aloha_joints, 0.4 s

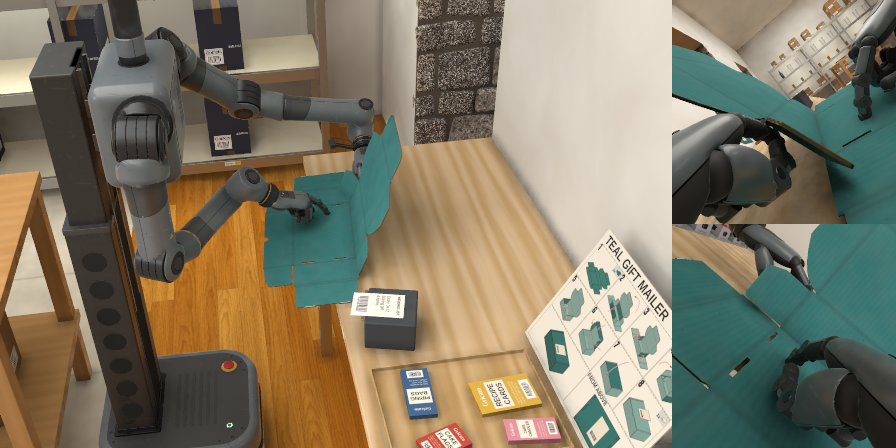R joints -3 9 -63 97 -45 -63 71, 405 75 795, 24 4 -97, 97 7 24, 0, tips 35 77 95, 30 114 118, 6 40 65, -13 38 59. L joints 36 26 -13 48 104 -86 -97, 584 159 818, 1 -56 -83, -1 83 -56, 0, tips 35 -77 94, 29 -110 121, 6 -40 65, -13 -37 59. Torso joints 701. Base. Camera 320 -1680 2021, 8 81 -57, 99 -12 -3
[0.627, 0.459, -0.227, 0.834, 1.806, -1.495, -1.696, 0.00, 0.035, -0.077, 0.094, 0.029, -0.110, 0.121, 0.006, -0.040, 0.065, -0.013, -0.037, 0.059, -0.058, 0.154, -1.105, 1.701, -0.792, -1.108, 1.238, 0.00, 0.035, 0.077, 0.095, 0.030, 0.114, 0.118, 0.006, 0.040, 0.065, -0.013, 0.038, 0.059, 0.701, 0.000, 0.000, 0.000]

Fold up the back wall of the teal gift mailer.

[0.712, 0.450, -0.298, 0.817, 1.769, -1.645, -1.711, 0.00, 0.035, -0.077, 0.094, 0.029, -0.111, 0.120, 0.006, -0.040, 0.065, -0.013, -0.037, 0.060, -0.052, 0.142, -1.097, 1.685, -0.755, -1.120, 1.212, 0.00, 0.035, 0.077, 0.095, 0.029, 0.108, 0.121, 0.006, 0.040, 0.065, -0.013, 0.037, 0.060, 0.700, 0.000, 0.000, 0.000]
